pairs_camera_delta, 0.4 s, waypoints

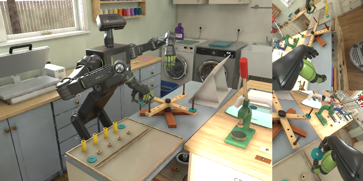R 31 69 1198, 1 93 36, 98 5 -17, 23, tips 16 20 106, 17 73 108, 6 45 64, -10 42 58, -21 41 52. L 228 -185 1721, 1 93 37, 12 -36 92, 72, tips 15 -3 124, 21 -90 125, 4 -90 126, -12 -91 121, -28 -93 108. Base. Camera 663, -2 -93 -36

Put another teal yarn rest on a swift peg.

R: position x=+29 y=-10 z=+40 rotation rx=+0.1 ry=-0.1 rz=-0.1 grip=-15 thumb thumb_x=+0 thumb_y=+3 thumb_z=-1 index index_x=+0 index_y=-4 index_z=-1 middle middle_x=+0 middle_y=+0 middle_z=+0 ring ring_x=+0 ring_y=+0 ring_z=+0 little little_x=+0 little_y=+0 little_z=+0 | L: position x=+0 y=+0 z=+0 grip=-1 thumb thumb_x=+0 thumb_y=+0 thumb_z=+1 index index_x=+0 index_y=+0 index_z=+1 middle middle_x=+0 middle_y=+0 middle_z=+0 ring ring_x=+0 ring_y=+0 ring_z=+0 little little_x=+0 little_y=+0 little_z=+0 | base forward=+0 left=+0 turn_left=+0.0
